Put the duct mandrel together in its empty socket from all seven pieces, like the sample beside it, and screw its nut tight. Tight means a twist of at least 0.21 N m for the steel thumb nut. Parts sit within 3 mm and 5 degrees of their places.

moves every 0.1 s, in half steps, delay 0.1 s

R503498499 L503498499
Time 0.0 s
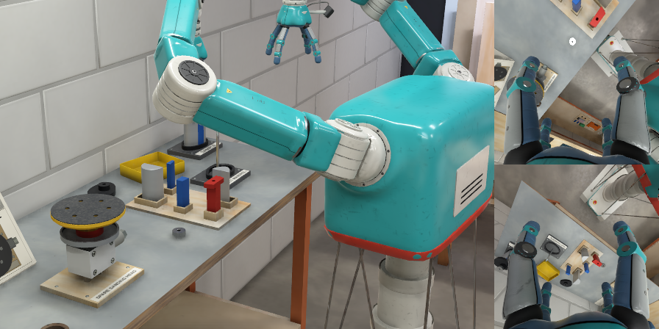C521 R529603711500600500441500419126t500427623i572500623m500572623r428500623e589572744 L468608633500600500559500581126t500573623i573500623m500427623r427500623e471587569

R503490499 L501490498
R501474498e499482497 L501474498e502480501
R502458496e499466497 L504458497e503464499
R504450497e501458498 L505452498e503456499
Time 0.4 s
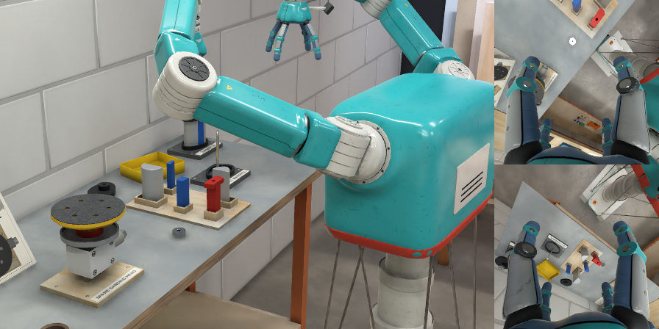C521 R529600711500600500441500419126t500427623i572500623m500572623r428500623e589571744 L468604633500600500559500581126t500573623i573500623m500427623r427500623e472586569

R503454499e501460498 L503454499e502458501
R500464500e500464500 L500462500e501462498
R500480500e501478503 L500478500e499476497
hold
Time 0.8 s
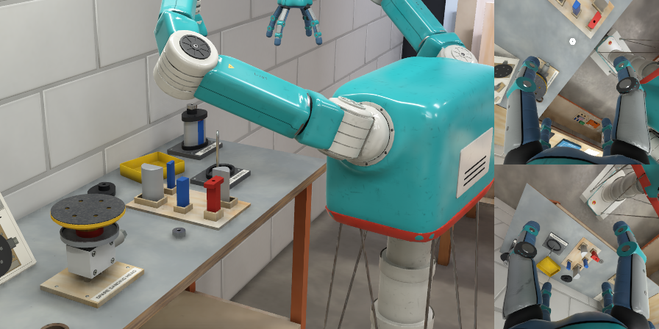C521 R529591710500600500441500419126t500427623i572500623m500572623r428500623e589562743 L468595633500600500559500581126t500573623i573500623m500427623r427500623e472576569

hold
L501496498
hold
hold
B500500504
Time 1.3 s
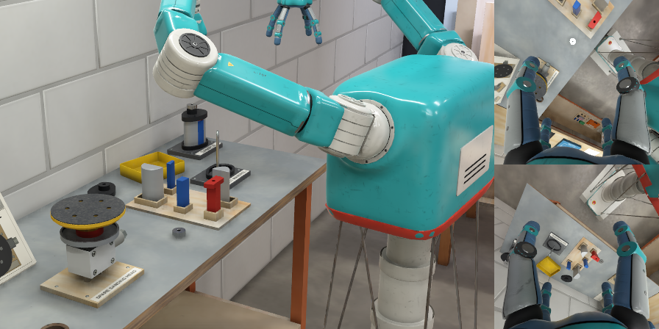C521 R529591711500600500441500419126t500427623i572500623m500572623r428500623e589561743 L468596633500600500559500581126t500573623i573500623m500427623r427500623e472575569

B499500513
B499500526
R503496495 B498501539
B497502550
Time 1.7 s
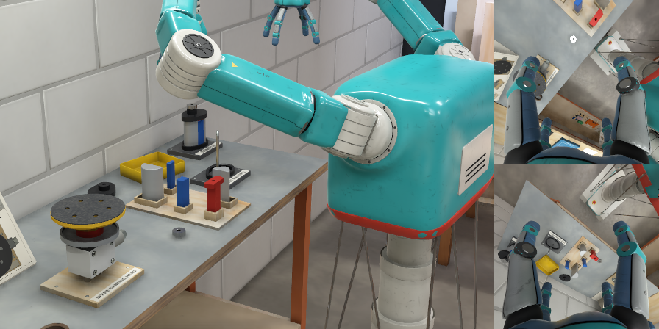C521 R527591709500600500444500417126t500427623i572500623m500572623r428500623e585561744 L468595629500600500556500583126t500573623i573500623m500427623r427500623e475575565

L499498497 B497504558
L499498497 B497505567
B497507572
R501496498 B497509575
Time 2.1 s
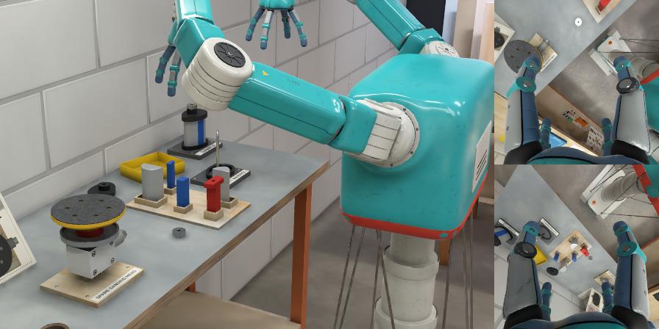C521 R516591697500600500459500409126t500427623i572500623m500572623r428500623e568561742 L472595609500600500541500591126t500573623i573500623m500427623r427500623e489575547

B496512576
B497515575
R501496498 B497517573
B498520564
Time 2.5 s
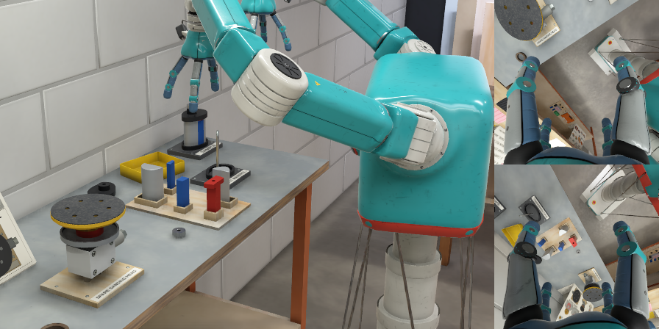C521 R505591681500600500480500402126t500427623i572500623m500572623r428500623e546561735 L481595585500600500521500598126t500573623i573500623m500427623r427500623e511575528

B499522558
B501523550
R500498500 B502525537
B503526521
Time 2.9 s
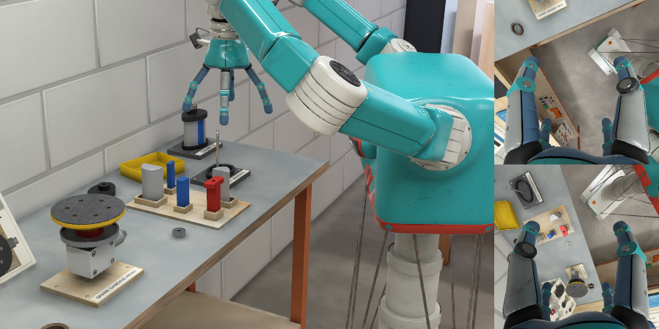C521 R499591666500600500496500400126t500427623i572500623m500572623r428500623e531561727 L491595568500600500504500600126t500573623i573500623m500427623r427500623e530575517

R503498504 B503528509
R504496505 L501496503 B503528511
B503528527
L504496497 B503529542
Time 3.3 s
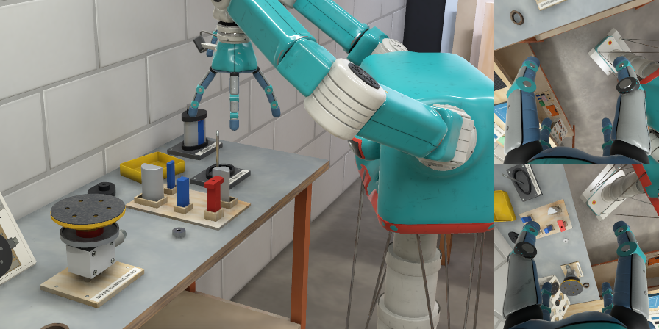C521 R497591662500600500502500400126t500427623i572500623m500572623r428500623e525561724 L494595563500600500499500600126t500573623i573500623m500427623r427500623e536575514

R500498496 B503530552
L501498498 B503532555
B504534551
B504536540
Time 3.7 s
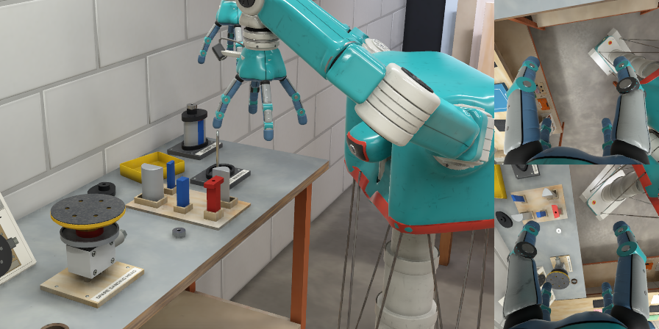C521 R493591646500600500518500402126t500427623i572500623m500572623r428500623e510561712 L506595548500600500482500598126t500573623i573500623m500427623r427500623e556575507

B503538520
L498496504 B502539505
hold
hold
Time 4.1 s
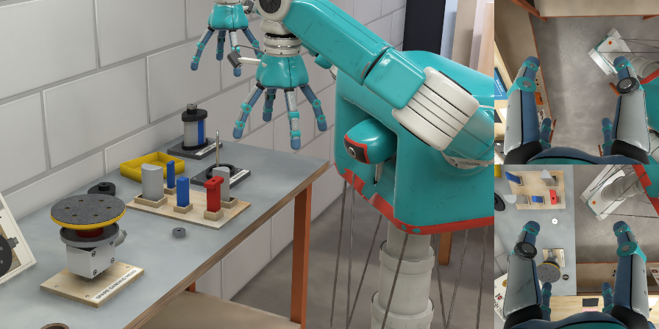C521 R490591637500600500527500404126t500427623i572500623m500572623r428500623e501561704 L513596541500600500473500596126t500573623i573500623m500427623r427500623e566575505

hold
hold
L501498503
hold
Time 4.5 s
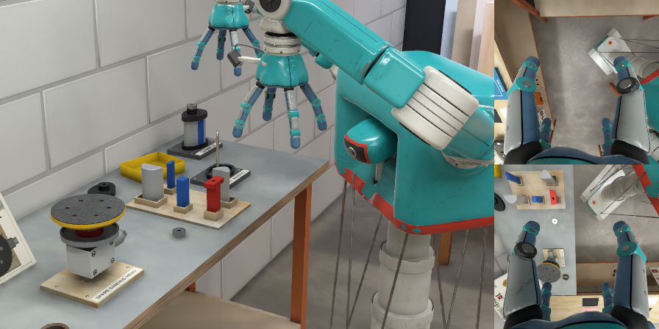C521 R490591637500600500527500404126t500427623i572500623m500572623r428500623e501561704 L512595541500600500473500596126t500573623i573500623m500427623r427500623e566575505

hold
hold
hold
R495514511500484500500t500502500i499500500m500499500r501500500e503498515 B500500500
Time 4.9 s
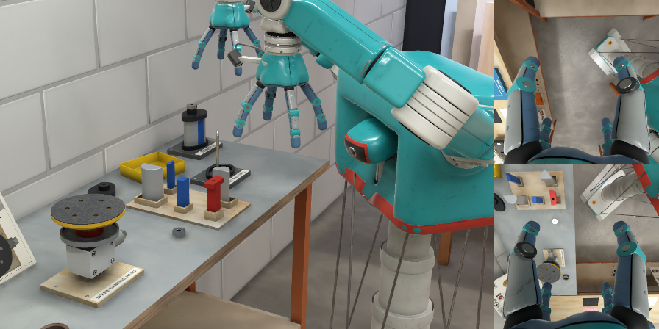C521 R490591637500600500527500404126t500427623i572500623m500572623r428500623e501561704 L513595541500600500473500596126t500573623i573500623m500427623r427500623e566575505

R487530525500464500500t500510500i490500500m500490500r510500500e506496532
R479550541500442500500t500512500i488500500m500488500r512500500e499514546
R468568553500426500500t500510499i489500499m500489499r511500499e484540557
R462580557500416500500t500507499i490500499m500490499r510500499e479556559
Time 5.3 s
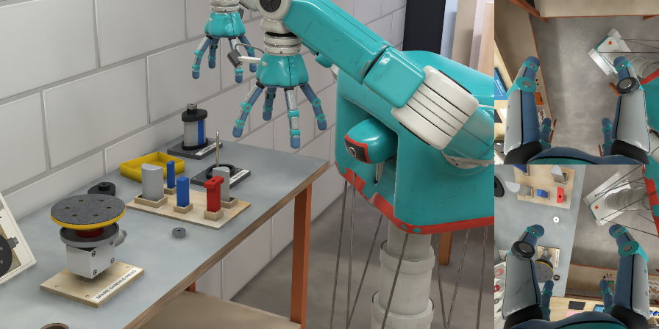C521 R487598642500600500551500414115t500436624i564500624m500564624r436500624e502562711 L513595541500600500473500596126t500573623i573500623m500427623r427500623e566575505

R461580559498412499500t500506500i489500500m500489500r511500500
R463580560500412500500t500505500i489500500m500489500r511500500
R463578560499412502500t500506500i495500500m500495500r505500500
R463578560499412502500t500507500i495500500m500495500r505500500
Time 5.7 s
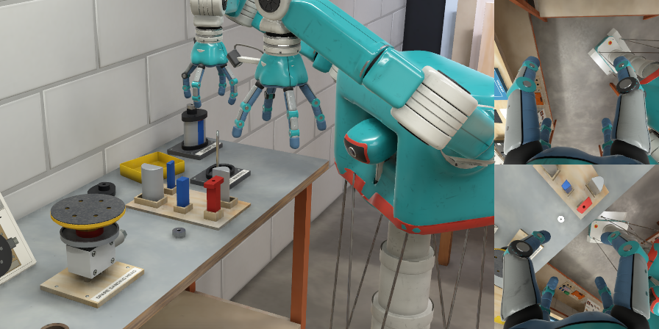C521 R478617655501600500593499463094t500445623i551500623m500551623r449500623e498575723 L512596541500600500473500596126t500573623i573500623m500427623r427500623e566575505

R461578559500412500500t500503500i499500500m500499500r501500500
R462580557500412500500t500504501i486500499m500486499r514500499
R464582558499410502500t500501500i499500500m500499500r501500500
R464580560499412502500t500503500i495500500m500495500r505500500
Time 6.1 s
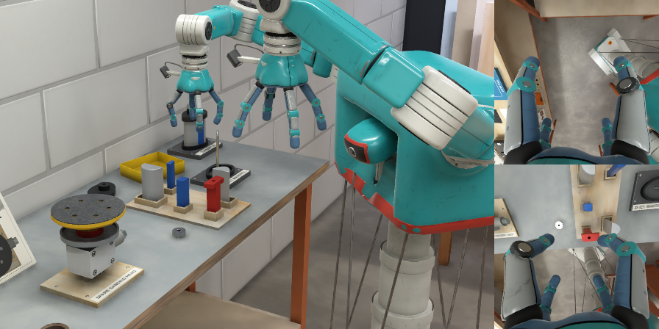C521 R469635668501600499596499529083t500450623i546500623m500546623r454500623e498587734 L512596541500600500473500596126t500573623i573500623m500427623r427500623e566575505

R464578560500414500500i505500500m500505500r495500500
R470580550502426501500
R478582538499442502500
R488566523499466502500
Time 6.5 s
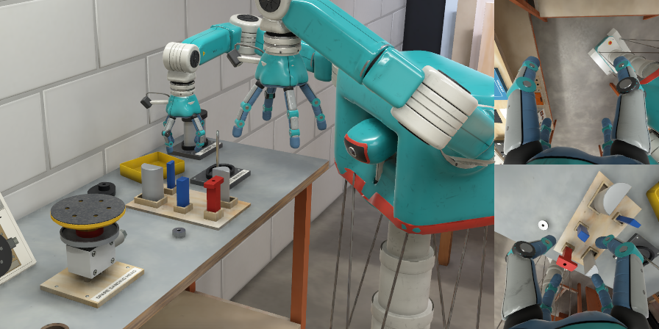C521 R461654680501600500560499580079t500453623i545500623m500545623r455500623e499597741 L512595541500600500473500596126t500573623i573500623m500427623r427500623e566575505

R498542508
R503520499500498500500
hold
hold
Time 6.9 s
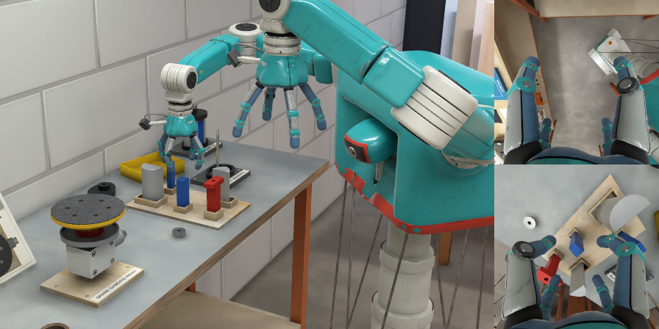C521 R459666683501600500548500588080t500453623i547500623m500547623r453500623e500602743 L512596541500600500473500596126t500573623i573500623m500427623r427500623e566575505

R502496501
hold
hold
hold
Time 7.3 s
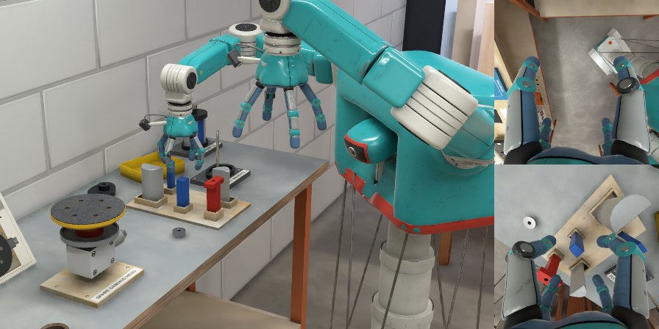C521 R459666683501600500548500588080t500453623i547500623m500547623r453500623e500602743 L512596541500600500473500596126t500573623i573500623m500427623r427500623e566575505

hold
R502492501
hold
hold
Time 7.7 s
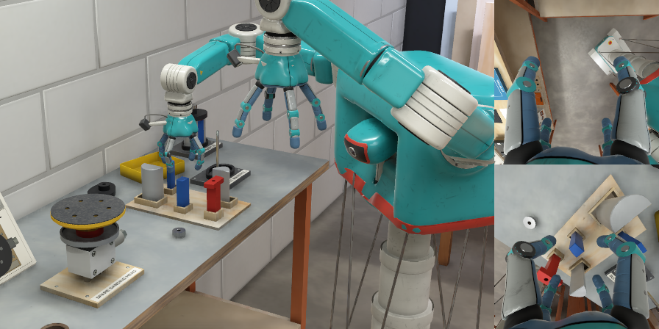C521 R459665683501600500548500588080t500453623i547500623m500547623r453500623e500602743 L512596541500600500473500596126t500573623i573500623m500427623r427500623e566575505

hold
R504512500
R504530500500498500500
R504538500
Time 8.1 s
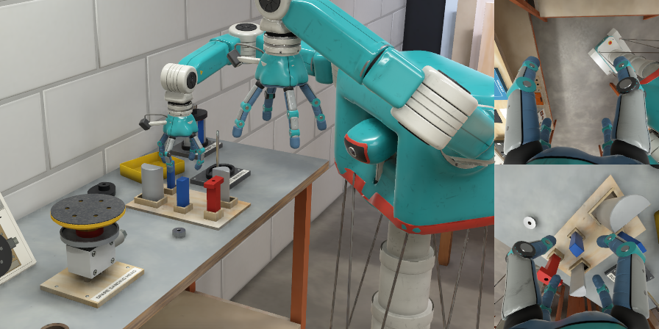C521 R459666683501600500548500588080t500453623i547500623m500547623r453500623e500603743 L513595541500600500473500596126t500573623i573500623m500427623r427500623e566575505

R504540500
R503534499
R502526501
R502514501
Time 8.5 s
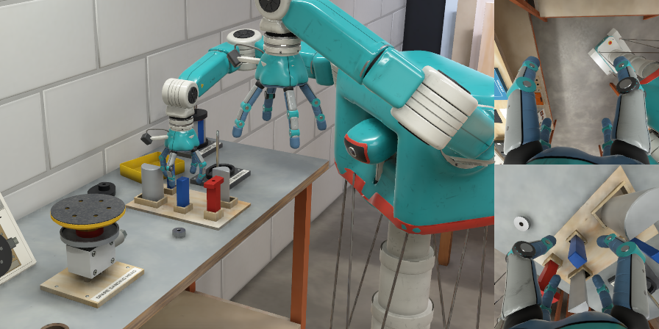C521 R460675683501600500547500588080t500453623i547500623m500547623r453500623e499607742 L512596541500600500473500596126t500573623i573500623m500427623r427500623e566575505

hold
hold
hold
hold
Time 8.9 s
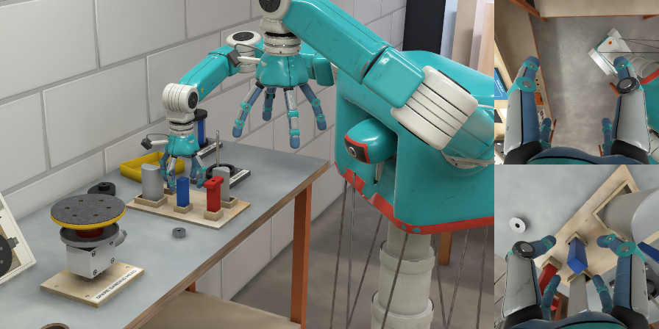C521 R460678683501600500547500588080t500453623i547500623m500547623r453500623e499608742 L512596541500600500473500596126t500573623i573500623m500427623r427500623e566575505

Rt500520500m500488501
Rt500517502m500493503
Rt500516501m500493503
Rt500517499m500493502
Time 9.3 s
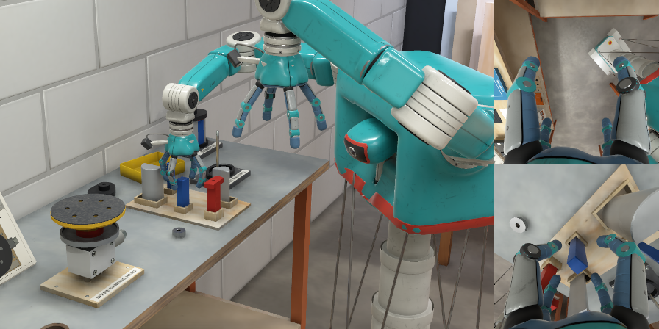C521 R460678683501600500547500588061t500466624i547500623m500540624r453500623e499608742 L512596541500600500473500596126t500573623i573500623m500427623r427500623e566575505

Rm500490500
Rm500489500
Rm500489499
Rm500489499
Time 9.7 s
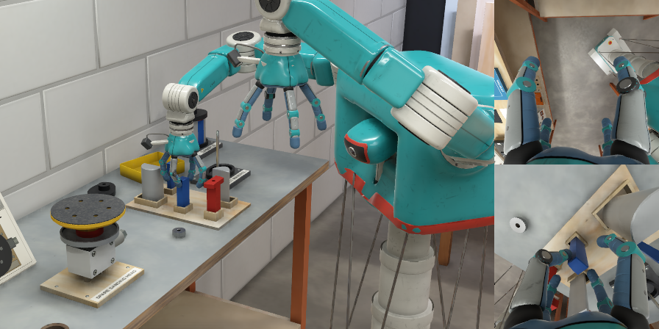C521 R460678683501600500547500588036t500482623i547500623m500532626r453500623e499608742 L512596541500600500473500596126t500573623i573500623m500427623r427500623e566575505

Rm500489498
Rm500489498
Rm500491498
Rm500490498
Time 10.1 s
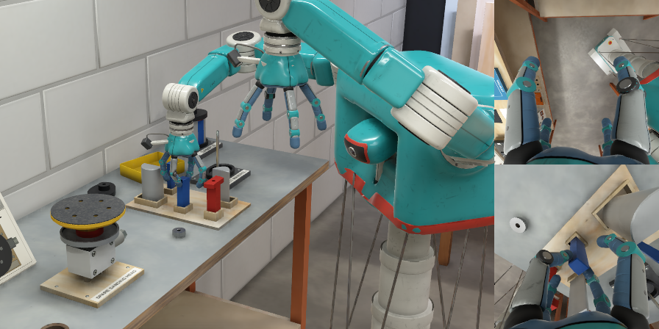C521 R460678683501600500547500588024t500483623i547500623m500520624r453500623e499608742 L512596541500600500473500596126t500573623i573500623m500427623r427500623e566575505

R502494501t500502499m500489497
R500476500t500504499m500489497
R500454500t500507498m500487495
R502428501t500509496m500486493
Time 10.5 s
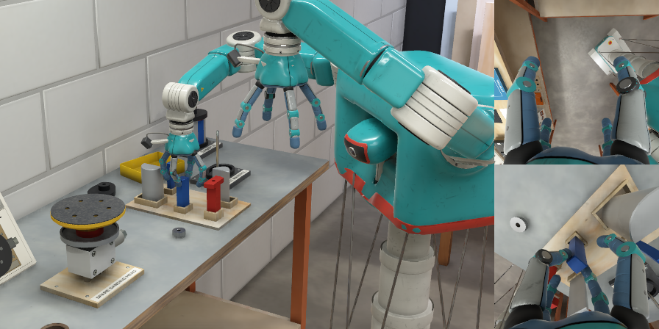C521 R460676683501600500547500588022t500481624i547500623m500516625r453500623e499607742 L512596541500600500473500596126t500573623i573500623m500427623r427500623e566575505

R504406505t500512495m500486493
R514402530
R527416561
R540446588
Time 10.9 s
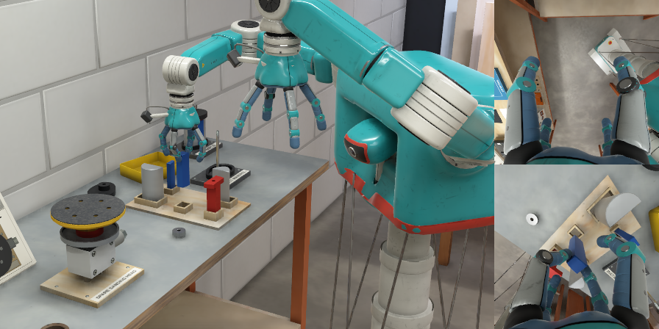C521 R461658686501600500547500588021t500482624i547500623m500515625r453500623e502599746 L512596541500600500473500596126t500573623i573500623m500427623r427500623e566575505

R550474604
R552492612500500500500
R552496614
R549496611
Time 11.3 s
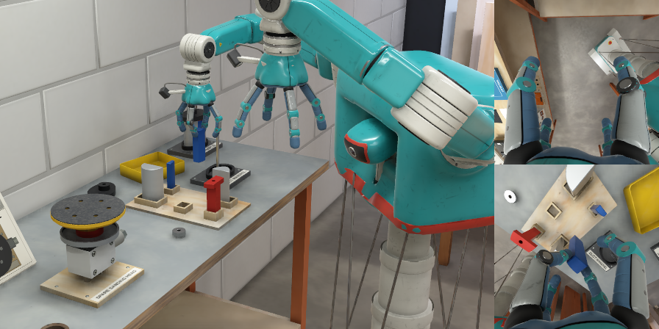C521 R471652707500600500547500588021t500482624i547500623m500516625r453500623e519592761 L512596541500600500473500596126t500573623i573500623m500427623r427500623e566575505

R548498608
R547510601
R542526589
R525550556
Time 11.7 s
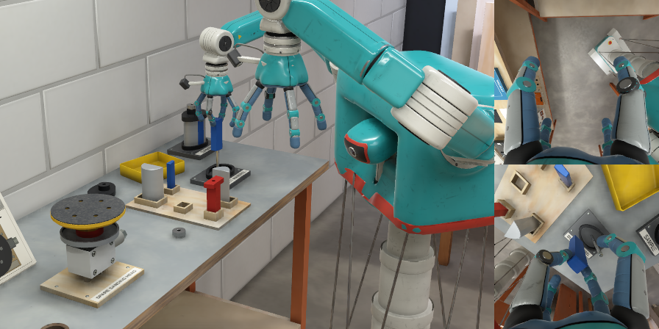C521 R481653731500600500547500588021t500482624i547500623m500516625r453500623e541585771 L513595541500600500473500596126t500573623i573500623m500427623r427500623e566575505

R510568525
R501564507
R502546501
R503522499
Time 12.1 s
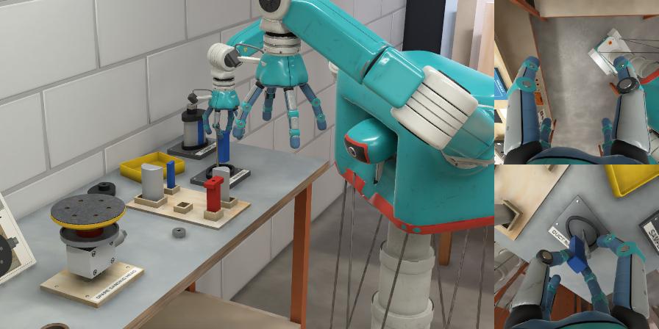C521 R484666739501600500547500588021t500482624i547500623m500516625r453500623e544585772 L512596541500600500473500596126t500573623i573500623m500427623r427500623e566575505

hold
R500496500
hold
R502496501
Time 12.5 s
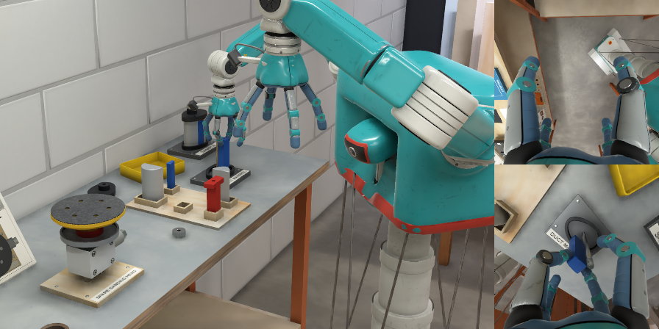C521 R484670739500600500547500588021t500482624i547500623m500516625r453500623e542586772 L513595541500600500473500596126t500573623i573500623m500427623r427500623e566575505

hold
hold
hold
R502502501504498502500
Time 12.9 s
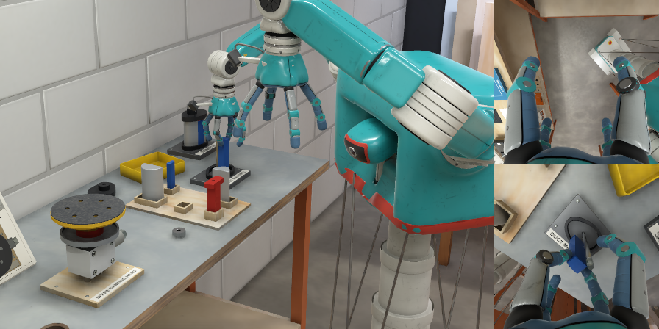C521 R484670739500600500547500588021t500482624i547500623m500516625r453500623e543586772 L513595541500600500473500596126t500573623i573500623m500427623r427500623e566575505

R504508502505496503500
R504512500
R503510499
R503508499
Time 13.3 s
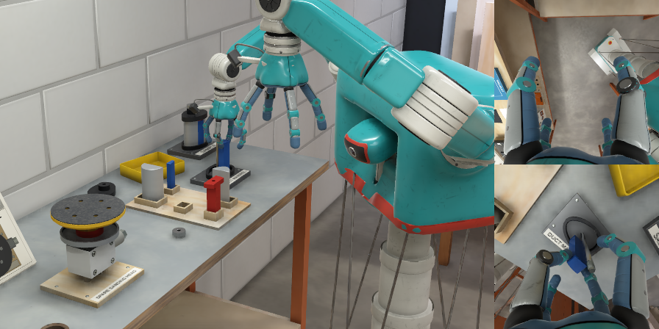C521 R485672739499600502545498589021t500482624i547500623m500516625r453500623e542587771 L513595541500600500473500596126t500573623i573500623m500427623r427500623e566575505

R503506499
R504504500
R504504500
R504504500
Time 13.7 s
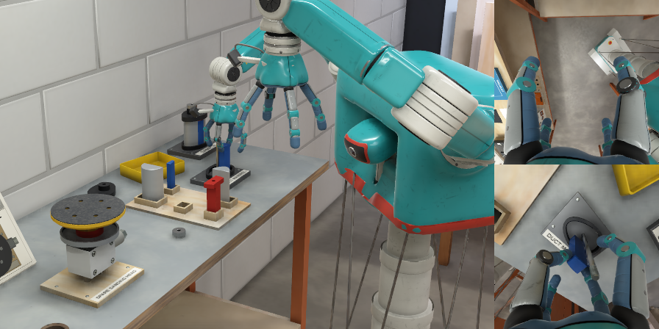C521 R485674739499600502545499589021t500482624i547500623m500516625r453500623e541588771 L513595541500600500473500596126t500573623i573500623m500427623r427500623e566575505

R503502499
hold
hold
hold
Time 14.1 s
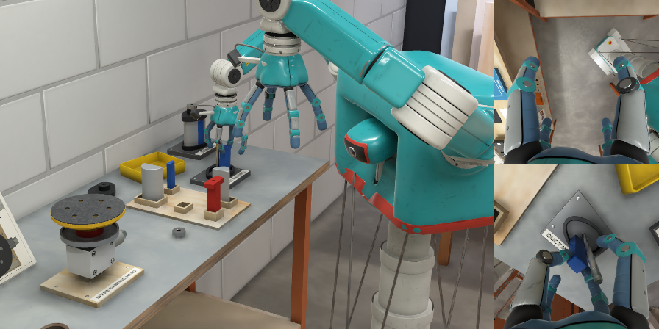C521 R485676739499600502545499589021t500482624i547500623m500516625r453500623e541588771 L513595541500600500473500596126t500573623i573500623m500427623r427500623e566575505

hold
hold
Rt500501500m500499499
Rt500500499m500499500
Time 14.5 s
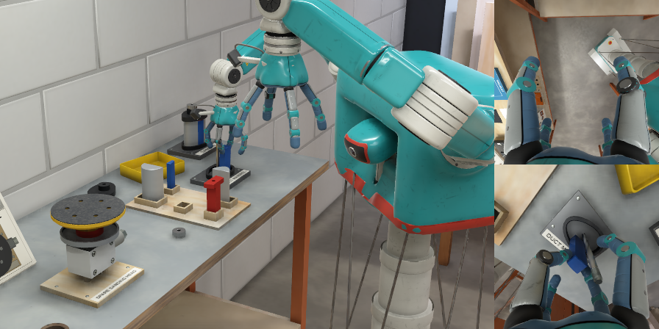C521 R485676739499600502545499589021t500482624i547500623m500516625r453500623e541588771 L513595541500600500473500596126t500573623i573500623m500427623r427500623e566575505

R502494501t500499500i502500500m500501500r498500500
R502490501t500498500i503500500m500502500r497500500
R500474500t500496500i505500500m500503499r495500500
R501456498t500488499i508500500m500511499r492500500
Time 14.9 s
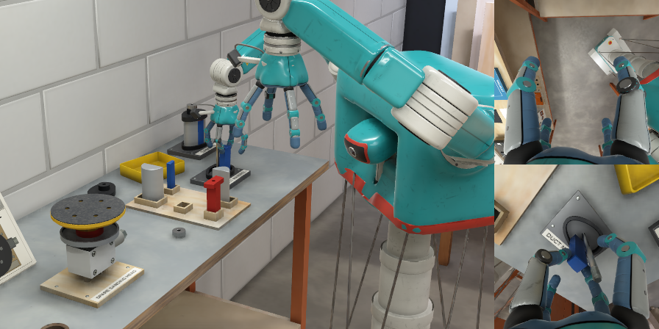C521 R485675739499600502545499589025t500480624i548500623m500518625r452500623e541588772 L513595541500600500473500596126t500573623i573500623m500427623r427500623e566575505

R503430499498500499500t500477499i515500500m500525498r485500500
R497410496t500477499i515500500m500527499r485500500
R474416480498500499500i508500500m500520499r492500500
R446438461498500499500i501500500r499500500
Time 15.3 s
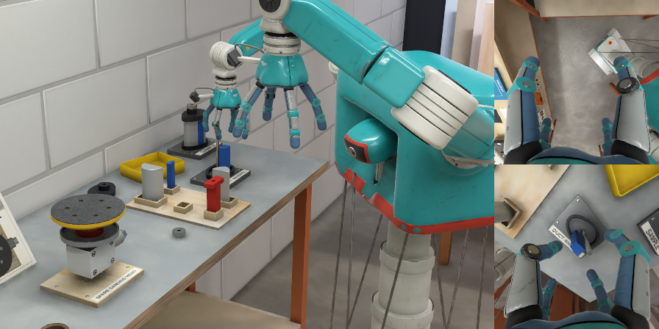C521 R485661738499600501545499589064t500460624i561500623m500537624r439500623e546584772 L513595541500600500473500596126t500573623i573500623m500427623r427500623e566575505

R423470445498502499500t500498500i496500500r504500500e418532480
R414498436i494500500r506500500e402536468
R409508431500502500500i493500500r507500500e396534453
R411512432i493500500r507500500
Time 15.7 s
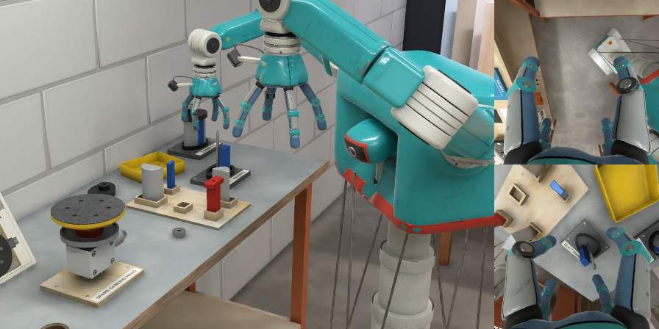C521 R470654727500600500546500589080t500453623i561500623m500547623r439500623e530590767 L512595541500600500473500596126t500573623i573500623m500427623r427500623e566575505

R418522440i493500500r507500500
R433536450i493500500r507500500
R461540471i493500500r507500500
R488536489i494500500r506500500
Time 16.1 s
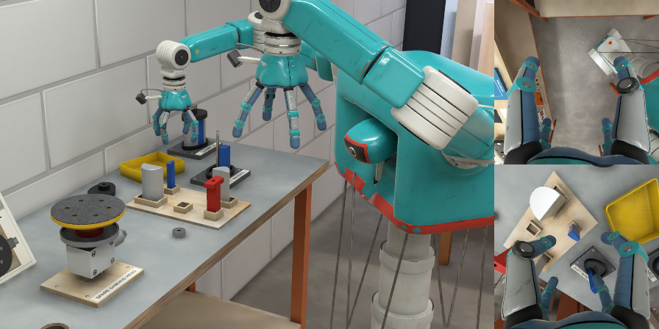C521 R451660714501600500547500588081t500453623i552500623m500547623r448500623e511598755 L512596541500600500473500596126t500573623i573500623m500427623r427500623e566575505

R500520500
Ri498500500
R502498501500502500500
hold
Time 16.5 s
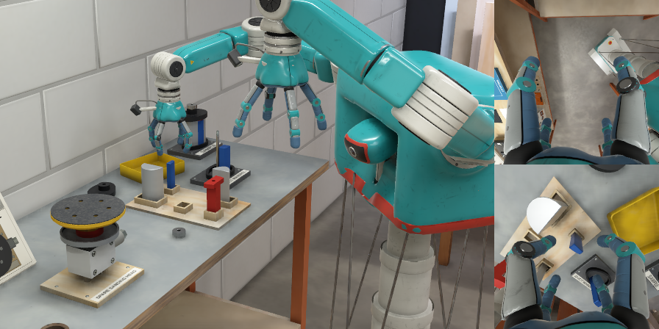C521 R450665712500600500547500588081t500453623i547500623m500547623r453500623e509600754 L513595541500600500473500596126t500573623i573500623m500427623r427500623e566575505

hold
hold
R503512499
R503528499
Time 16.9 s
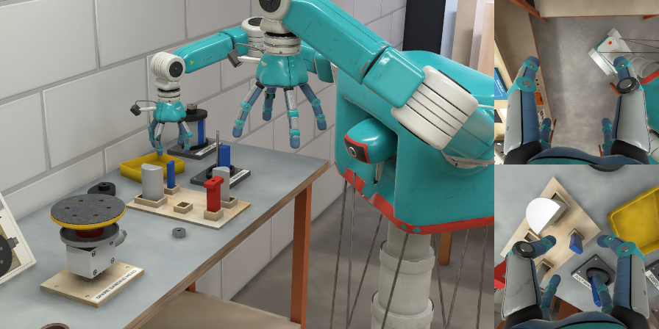C521 R450665712500600500547500588081t500453623i547500623m500547623r453500623e509600754 L513595541500600500473500596126t500573623i573500623m500427623r427500623e566575505

R503538499500498500500
R502538501
R502534501
R503528499
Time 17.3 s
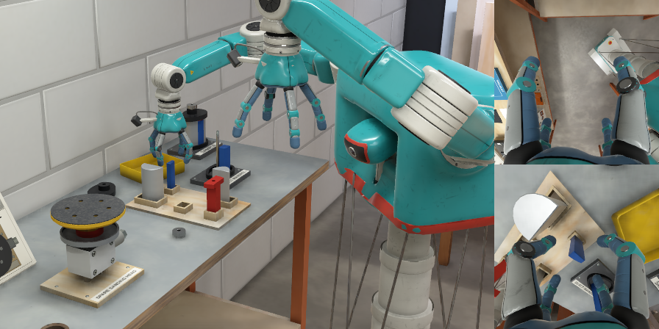C521 R450674712501600500547500588081t500453623i547500623m500547623r453500623e508604753 L513596541500600500473500596126t500573623i573500623m500427623r427500623e566575505

R503514499
R502500501
hold
hold
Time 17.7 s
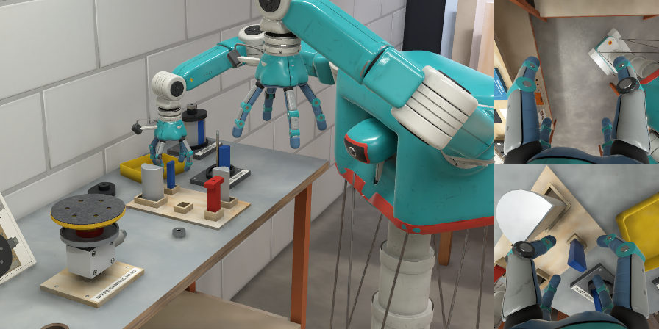C521 R450678712500600500547500588081t500453623i547500623m500547623r453500623e507606753 L513596541500600500473500596126t500573623i573500623m500427623r427500623e566575505

hold
Rt500518500i511500500m500487500r489500500
Rt500516502m500493503
Rt500516502i510500500m500493503r490500500
Rt500516500i508500500m500492502r492500500
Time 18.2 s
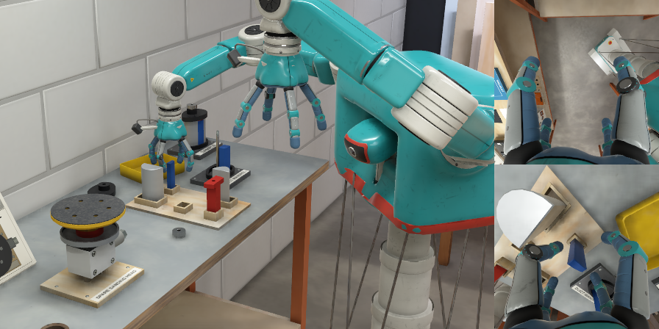C521 R450678712500600500547500588060t500467624i556500623m500540625r445500623e507606753 L513596541500600500473500596126t500573623i573500623m500427623r427500623e566575505

Rt500515498i506500500m500489500r494500500
Ri506500500m500488499r494500500
Ri506500500m500488499r494500500
Ri506500500m500489499r494500500
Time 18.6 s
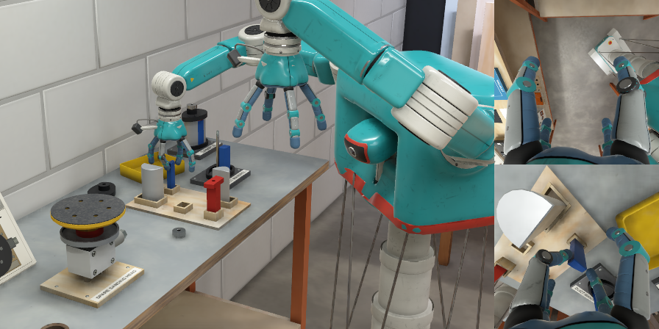C521 R450678712500600500547500588034t500482623i563500624m500529626r437500624e507606753 L513596541500600500473500596126t500573623i573500623m500427623r427500623e566575505

Rm500489498
Rm500489498
hold
Rt500501500m500489497
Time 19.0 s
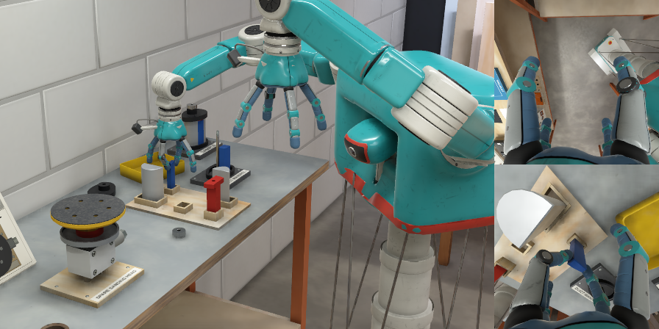C521 R450678712500600500547500588023t500482623i568500623m500519625r432500623e507606753 L513596541500600500473500596126t500573623i573500623m500427623r427500623e566575505

R502494501t500503500m500488496
R502476501t500505499m500487495
R502454501t500508498m500486494
R502424501t500511496m500485493
